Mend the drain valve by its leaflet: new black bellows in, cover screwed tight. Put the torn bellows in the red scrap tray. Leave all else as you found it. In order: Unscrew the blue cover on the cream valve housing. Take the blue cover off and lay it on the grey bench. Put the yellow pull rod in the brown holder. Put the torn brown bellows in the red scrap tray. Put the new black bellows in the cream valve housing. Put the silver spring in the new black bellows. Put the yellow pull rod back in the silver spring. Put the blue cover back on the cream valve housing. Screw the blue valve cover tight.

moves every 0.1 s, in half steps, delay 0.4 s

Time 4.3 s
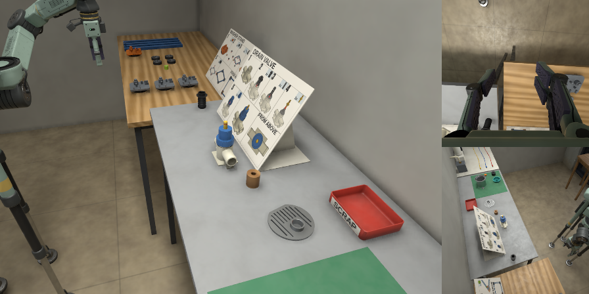C534 R378598553500600500465500594066e299574581

B510462500
B510460500
B510459500
B510459500
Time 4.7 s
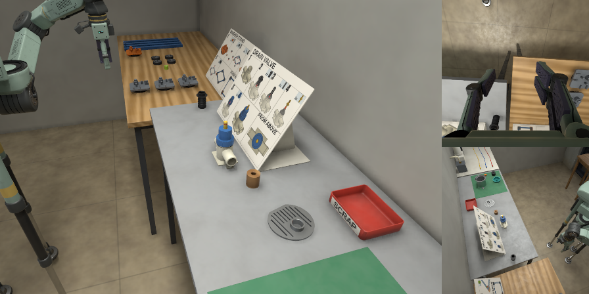C534 R389598544500600500465500593066e309574572

B511457500
B512456500
B512455500
B512454501
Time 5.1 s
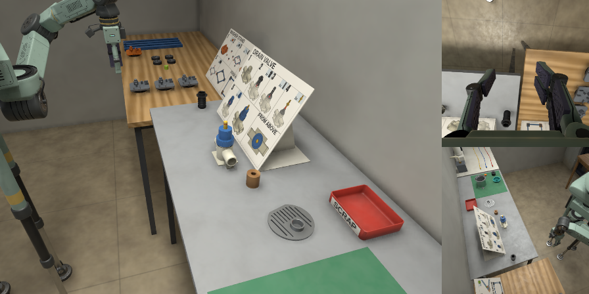C534 R402598533500600500465500594066e322574562

B512452501
B512452500
B512453500
B512453500
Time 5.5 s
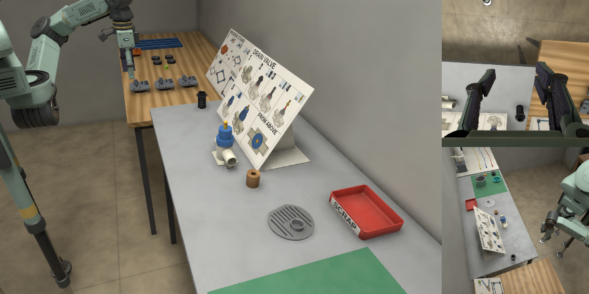C534 R417598522500600500465500594066e337574550

B512452500
B512453500
B512454501
B512455501
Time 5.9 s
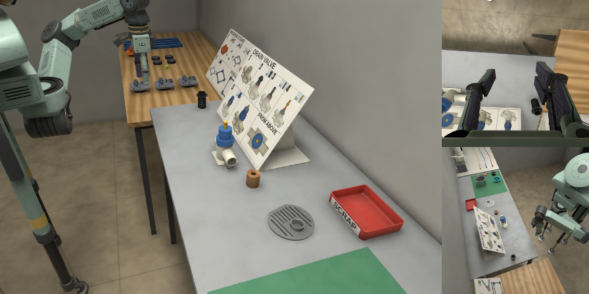C534 R433598509500600500464500593066e353574537

B511455500
B511455500
B511456500
B511457500
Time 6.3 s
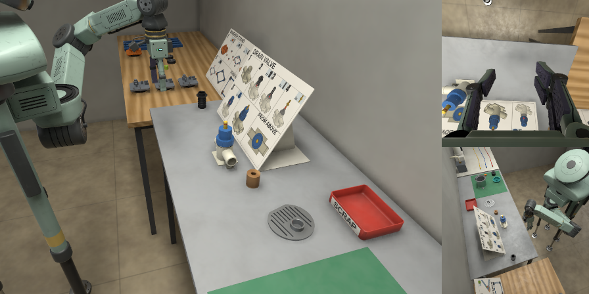C534 R449598496500600500464500593066e369574524

B511459500
B510461500
B509463500
B509465500
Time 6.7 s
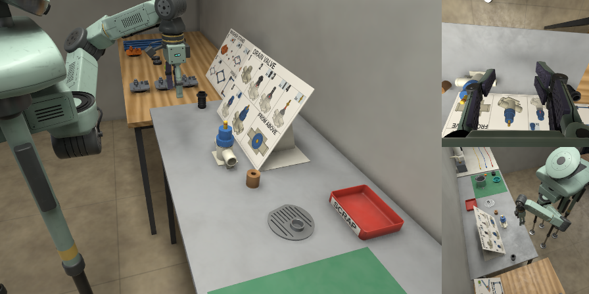C534 R462598486500600500464500593066e384574512

B509467501
B508469501
B507471500
B506474500
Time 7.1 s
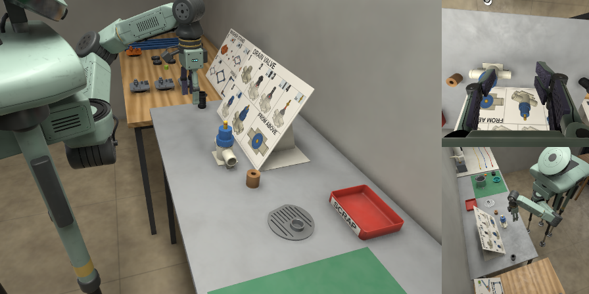C534 R477598474500600500464500593066e397574501

B506476500
B506478500
B505481500
B504484500
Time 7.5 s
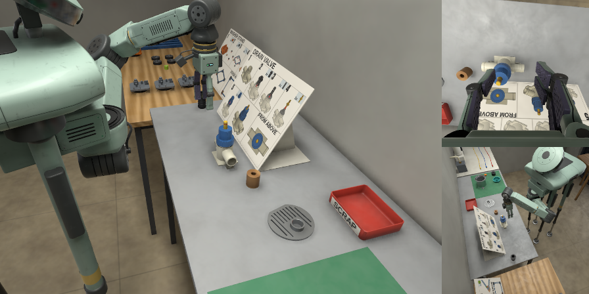C534 R487598465500600500464500593066e408574493

B503487500
B503489500
B502492500
B501495500
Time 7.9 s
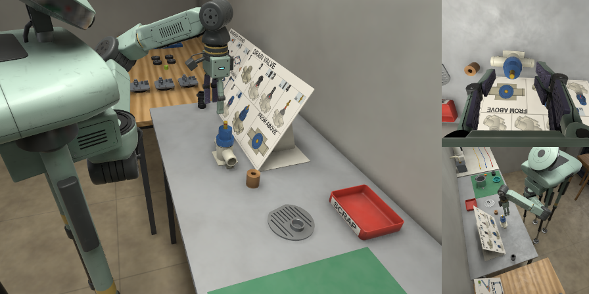C534 R494598460500600500464500593066e415574487

hold
hold
hold
hold
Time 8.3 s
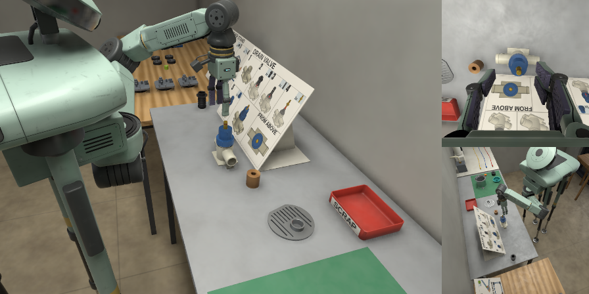C534 R498598457500600500464500593066e419574484

hold
R509504508500504500500
R518512516500508500500
R520530520500514500500
R517546518500518500500e500518507
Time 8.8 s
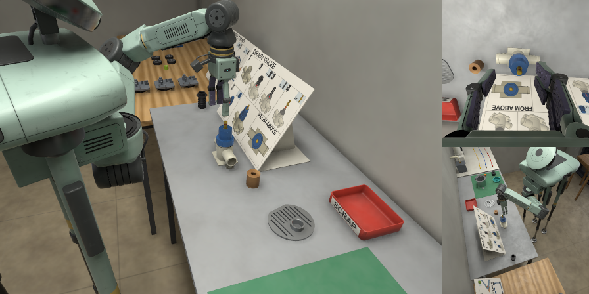C534 R498598457500600500464500593066e419574483

R510558511500520500500e486508500
R504560505501520498500e483516503
R499560502501520498500e491532511
R500556500500522500500e496538514
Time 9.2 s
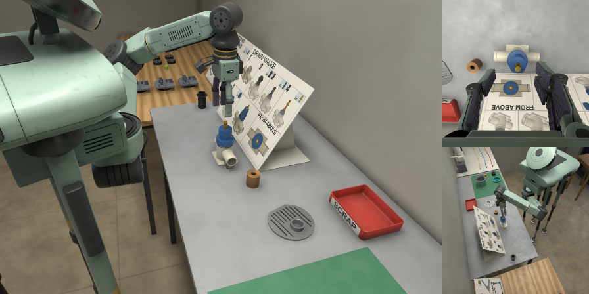C534 R501601460500600500470500595066e422577485

R500544500500520500500
R501534498500520500500
R500520500500516500500
R500512500500512500500
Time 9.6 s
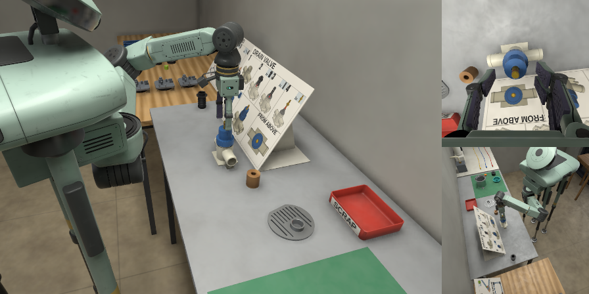C534 R502612461500600500482500598066e420581486

hold
hold
hold
R500500500500500500463
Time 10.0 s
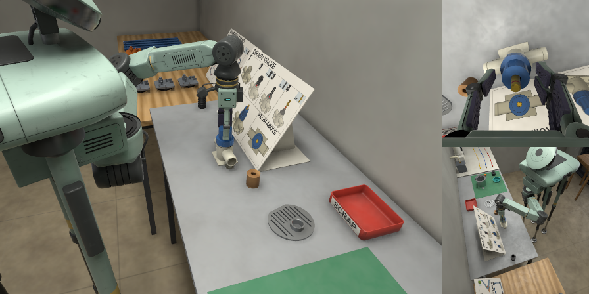C534 R502621461500600500497500600066e420587488

hold
hold
hold
hold
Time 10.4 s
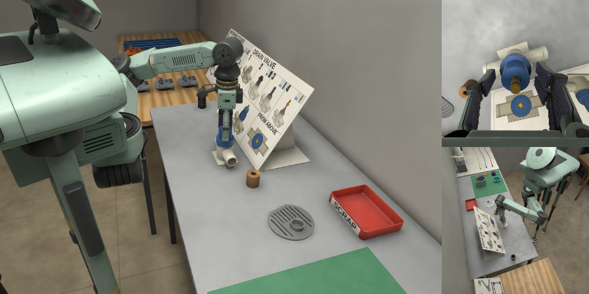C534 R502622461500600500501500600066e420588488

hold
hold
hold
R500500500500486500500
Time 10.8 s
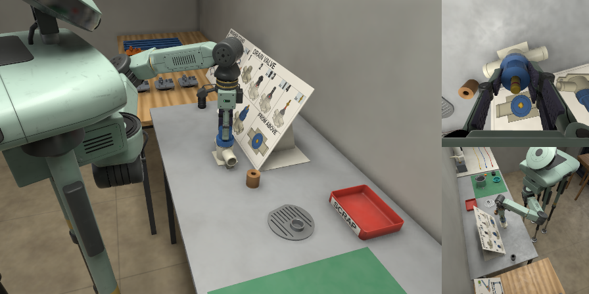C534 R502622461500600500501500600041e420588488

R500500500500462500500
R500500500500432500500
R500500500500410500500e480452480
R500500500500398500500
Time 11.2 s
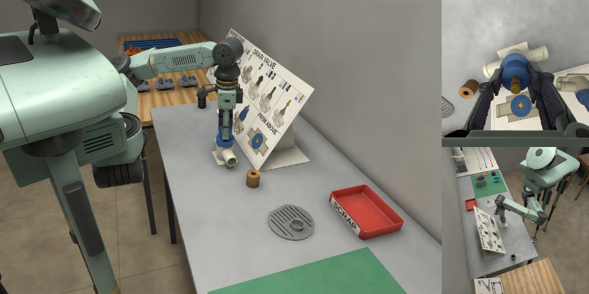C534 R502622461500600500500500600040e420588488

R500500500500394500500
R500500500500394500500e490472486
R498500499500392500500e496492495
R498500499500394500500e498494496
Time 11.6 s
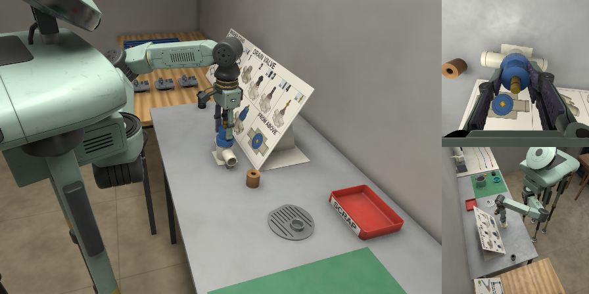C534 R502622461500600500449500586040e417582486

R498500499500394500500e498498499
R498500499500394500500e501506503
R498500499500394500500e500502500
R499500497500392500500e502502501
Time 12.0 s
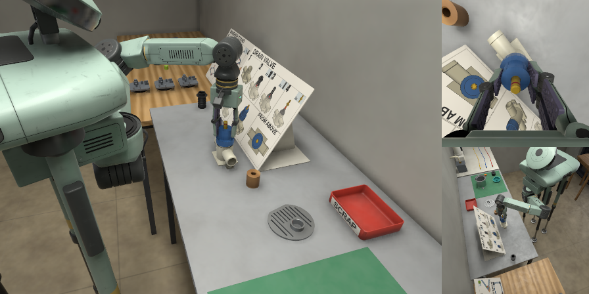C534 R502622461500600500406500535040e415575483

R498500499500392500500e499494497
R498500499500392500500e498498499
R498500499500392500500e499498497
R501500498500392500500e500500500
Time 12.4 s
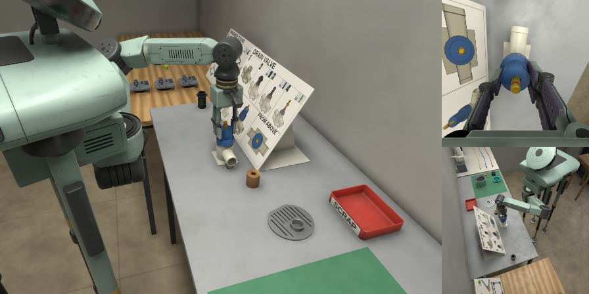C534 R502622462500600500413500451040e415575483

R499500497500394500500e501504503
R501500498500392500500e503502502
R501500498500392500500e500500500
R501500498500392500500e501504503
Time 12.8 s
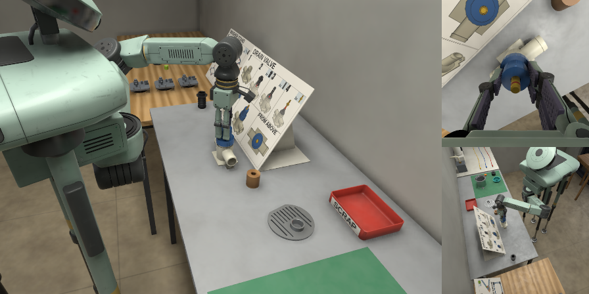C534 R502622462500600500472500404040e415574482

R501500498500392500500e501504503
R501500498500394500500e498496499
R501500498500394500500e500500500
R501500498500392500500e498494496
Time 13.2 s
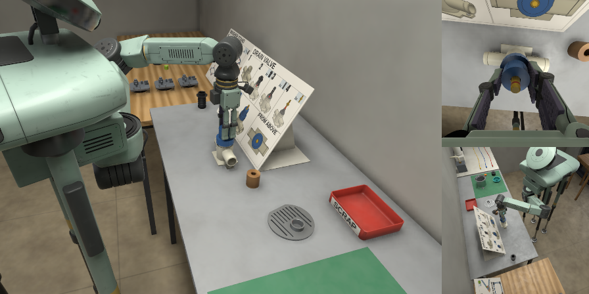C534 R502622462500600500548500412040e415574482

R501500498500392500500e500498500
R501500498500394500500e504508505
R500500500500392500500e498498499
R500500500500402500500e498494496
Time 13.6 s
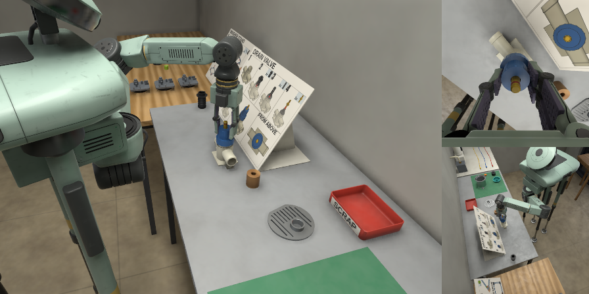C534 R502622461500600500596500472040e415574482

R500500500500418500500e499496497
R500500500500446500500
R500500500500474500500
hold
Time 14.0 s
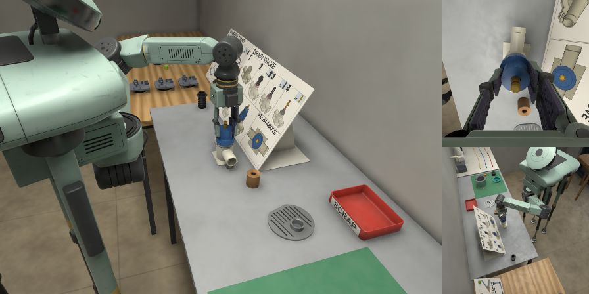C534 R502622461500600500589500546040e415574482

hold
R500500500500500500514
R500500500500500500513
hold
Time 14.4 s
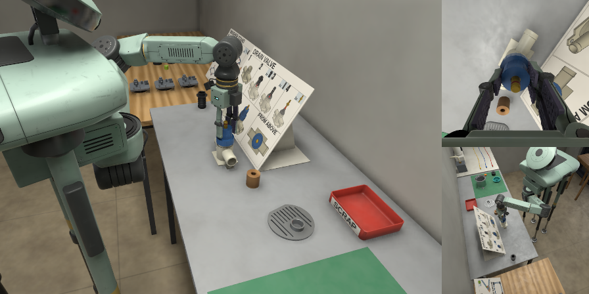C534 R502622461500600500569500572040e414572481

hold
R500500500500504500500
R500500500500526500500
R500500500500554500500
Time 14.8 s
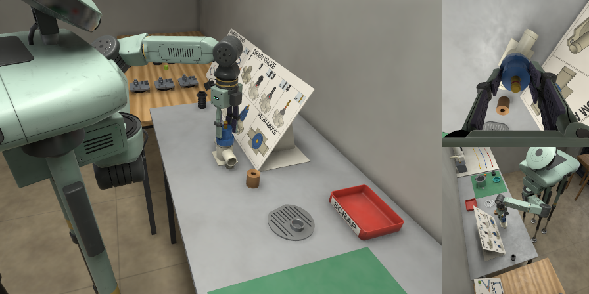C534 R502622461500600500569500573049e414572481

R500500500500582500500e517548525
R500500500500600500500
R502502501500610500500e512532515
R500500500500612500500e506514506
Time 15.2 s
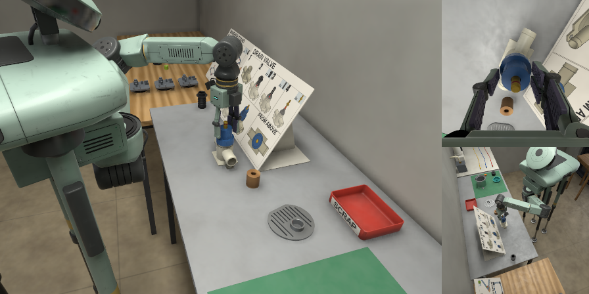C534 R502622461500600500577500563053e415573482

R501498498500612500500e502500501
R500500500500610500500e500498500
R500502500500612500500e501506503
R500500500500610500500e500500500
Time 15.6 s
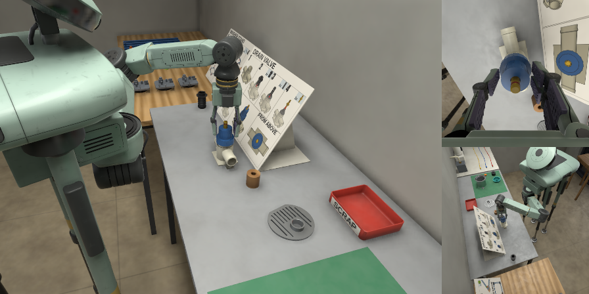C534 R502622462500600500600500496053e418582486

R500500500500612500500e502504501
R500500500500610500500e500500500
R500500500500610500500e495492497
R500500500500610500500e498496499
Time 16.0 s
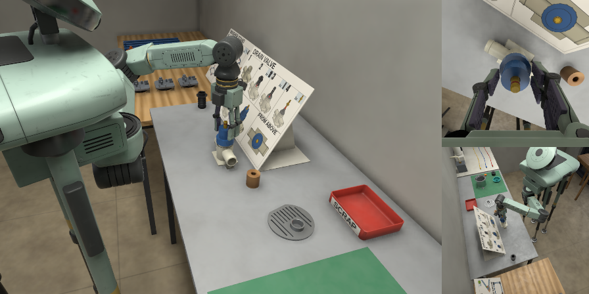C534 R502622461500600500566500425053e418583487

R500500500500612500500e499502502
R500500500500610500500e497502501
R500500500500612500500e499504502
R500500500500610500500e500500500
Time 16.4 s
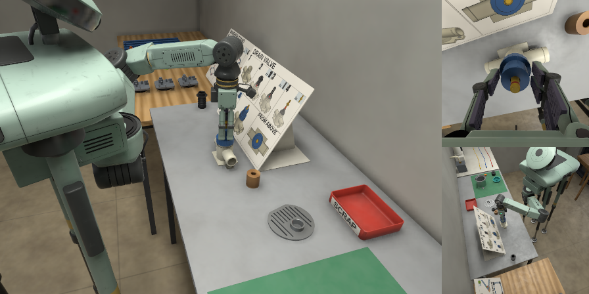C534 R502622462500600500492500400053e418582486

R500500500500610500500e497494498
R500500500500608500500e498498499
R500500500500612500500e498498499
R500500500500606500500e503506502
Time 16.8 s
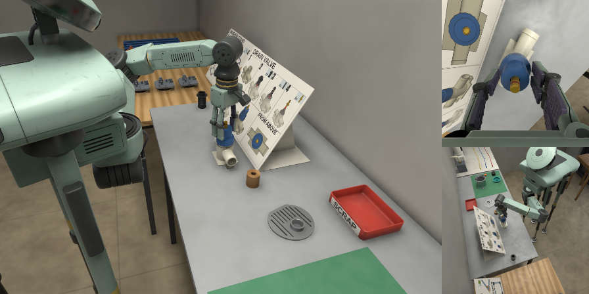C534 R502622461500600500422500437053e418583487

R500500500500590500500e498498499
R500500500500572500500e500500500
R500500500500542500500
hold
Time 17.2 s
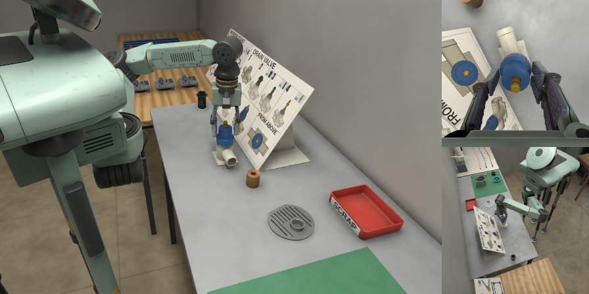C534 R502622461500600500400500503053e418583486

hold
hold
R500500500500500500476
hold
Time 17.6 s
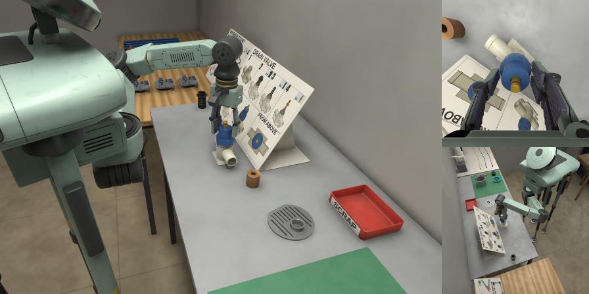C534 R502622461500600500415500552053e418583487

hold
hold
R500500500
hold
R500500500500484500500
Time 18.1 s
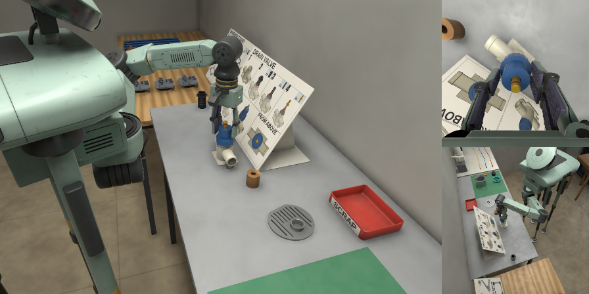C534 R502622461501600500415500553047e418584487

R500500500500460500500
R500500500500432500500
R500500500500406500500e481446474
R500500500500392500500e489462481
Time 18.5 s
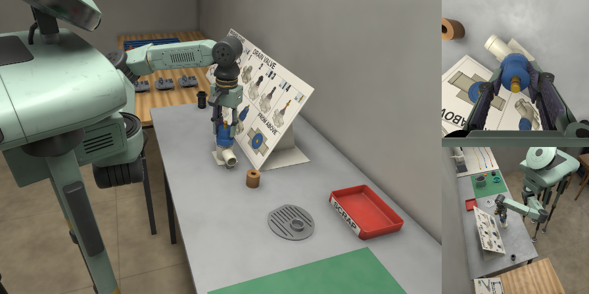C534 R502622461500600500415500553040e418584487

R500500500500390500500e493478488
R500500500500388500500e498494496
R500500500500388500500e501504503
R500500500500388500500e500498500
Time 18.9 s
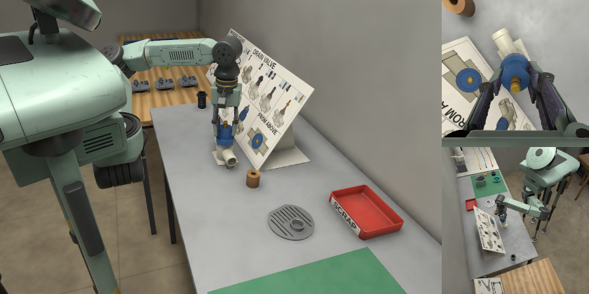C534 R502622461500600500400500510040e415577483

R498500499500390500500e498496499
R498500499500390500500e501506503
R498500499500388500500e502510504
R500500500500390500500e500500500
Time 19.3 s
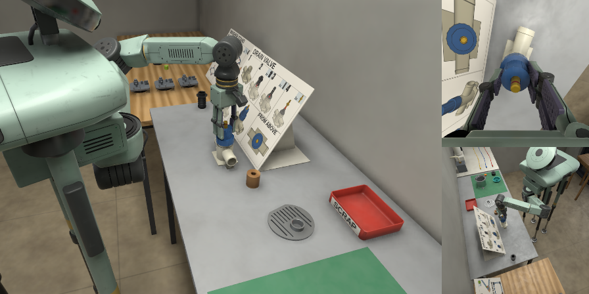C534 R502621462500600501418500443040e415574482

R500500500500390500500e500500500
R500500500500390500500e499502502
R500500500500390500500e498498499
R501500498500388500500e500500500
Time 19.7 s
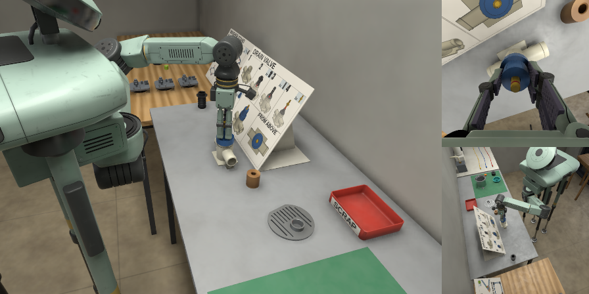C534 R502621462500600501485500401040e415575482

R500500500500386500500e499502502
R500500500500386500500e498498499
R500500500500386500500e500500500
R500500500500388500500e499504502
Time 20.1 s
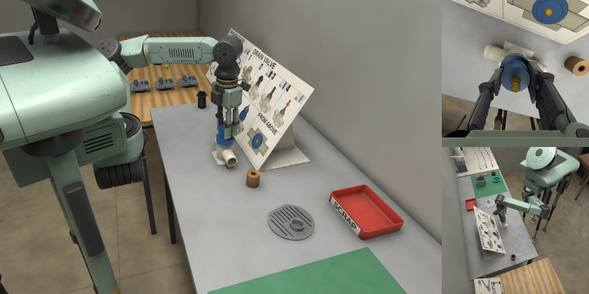C534 R502621462500600500568500426040e415574482

R500500500500390500500e498498499
R500500500500398500500
R500500500500416500500e497484491
R500500500500442500500e502506504
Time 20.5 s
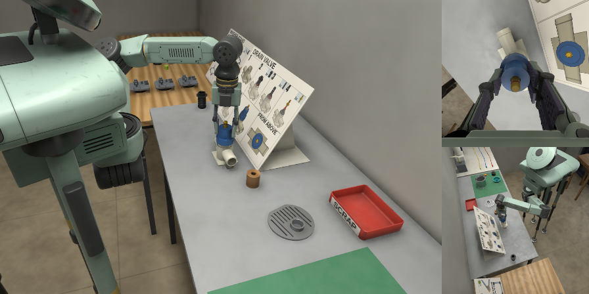C534 R502621461500600500599500490040e415574482

R500500500500474500500
hold
hold
R500500500500500500515
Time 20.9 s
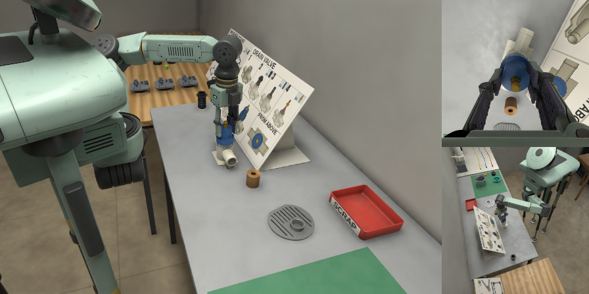C534 R502621461500600499575500566040e414572481

R500500500500500500513
hold
hold
R500500500500504500500
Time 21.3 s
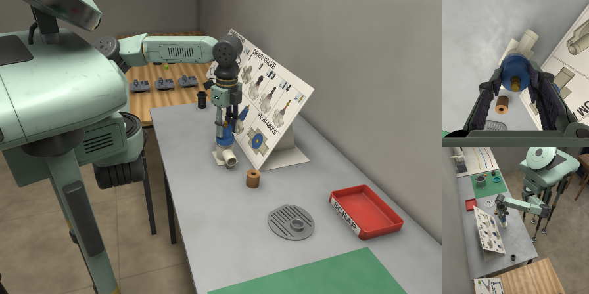C534 R502621461500600499567500574040e414573482

R500500500500526500500
R500500500500554500500e512534518
R501500498500582500500
R501500498500602500500
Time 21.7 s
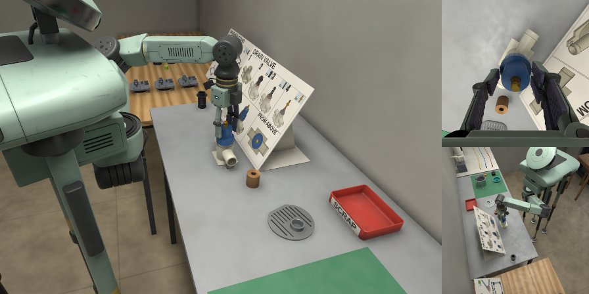C534 R502621461500600499567500574053e414573482

R500500500500610500500e513528513
R502500501500612500500e501504503
R499500502502612501500e500498500
R500500500501612498500e498498499
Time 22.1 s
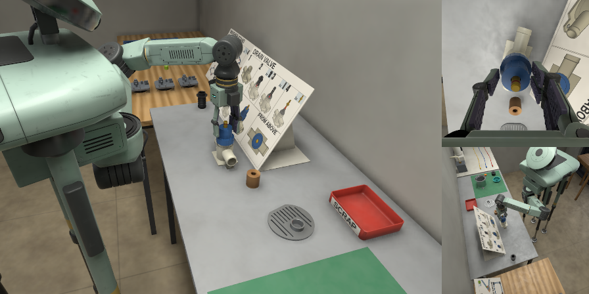C534 R502621461500600499589500546053e416579485

R500500500500612500500e501506503
R500500500500612500500e502502501
R500502500500612500500e498494496
R500500500500612500500e498498499
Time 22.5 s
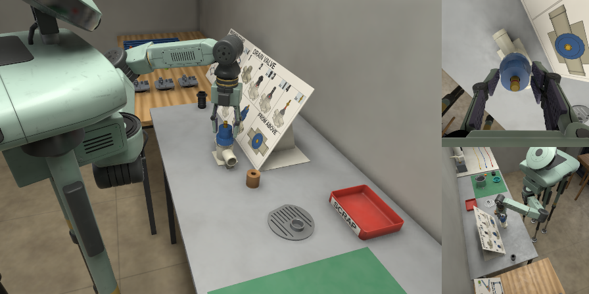C534 R502621461500600500597500477053e418582486

R500500500500614500500e500500500
R500500500500612500500e500500500
R499500502500612500500e498500499
R500500500500614500500e500500500
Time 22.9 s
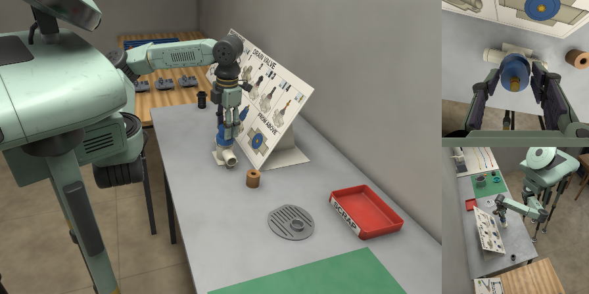C534 R502621461500600500541500409053e418582486

R500500500500614500500e498498499
R500500500500614500500e501506503
R500500500500612500500e502502501
R500500500500614500500e497494498
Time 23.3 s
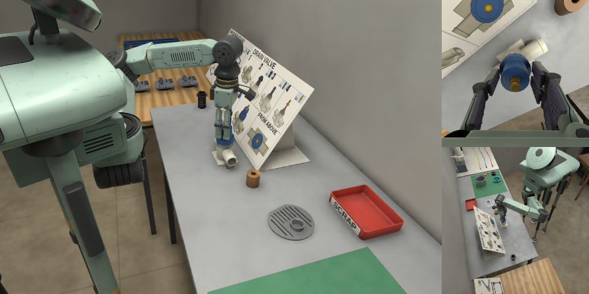C534 R502621462500600500462500408053e418583486

R500500500500610500500e500500500
R500500500500608500500e498498499
R500500500500592500500e502504501
R500500500500574500500e500500500
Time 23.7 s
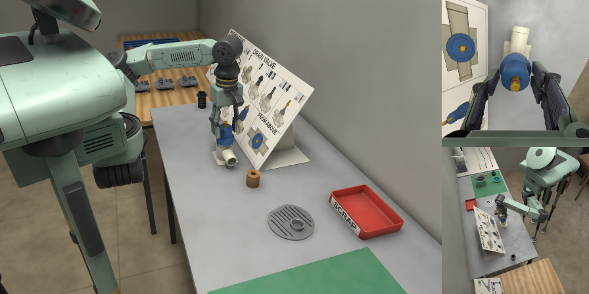C534 R502621462500600500410500456053e418583487

R500500500500542500500
hold
hold
hold
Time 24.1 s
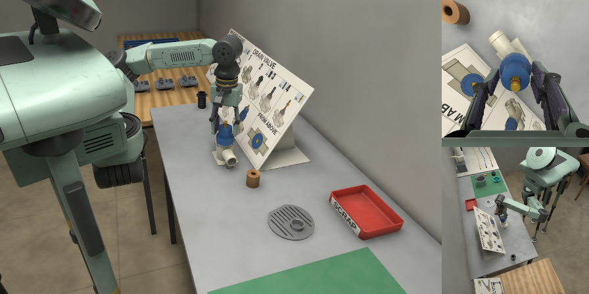C534 R502621461500600500408500540053e418583486

R500500500500500500476
hold
hold
hold
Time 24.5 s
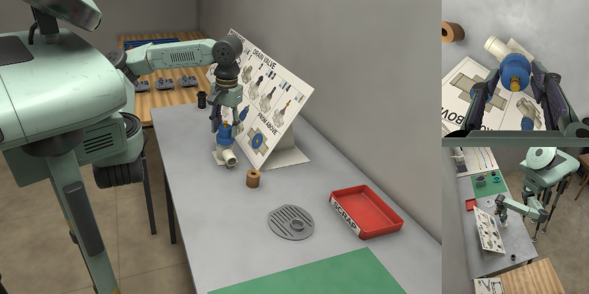C534 R502621461500600500417500556053e418583487

R500500500
hold
R500500500500484500500
R500500500500458500500
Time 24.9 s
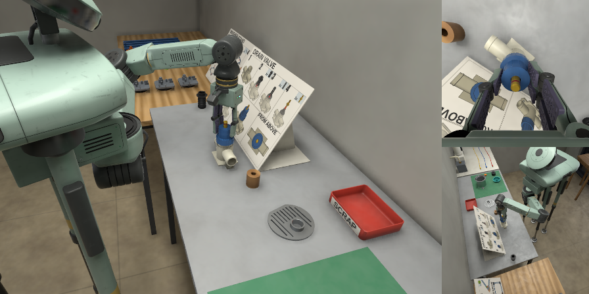C534 R502621461501600500417500556041e418583487

R500500500500430500500e484458480
R500500500500408500500
R500500500500394500500e489464481
R498500499500390500500e497488493
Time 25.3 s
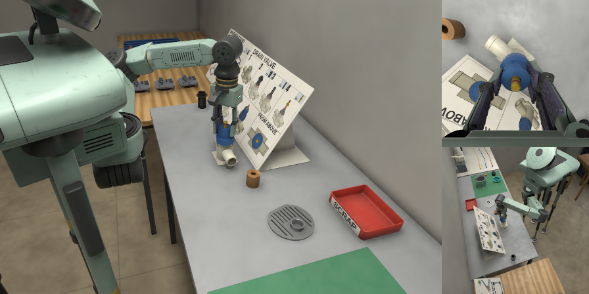C534 R502621461501600500413500549040e418583486

R498500499500386500500e497496498
R498500499500386500500e500498500
R498500499500386500500e500500500
R498500499500388500500e500502500
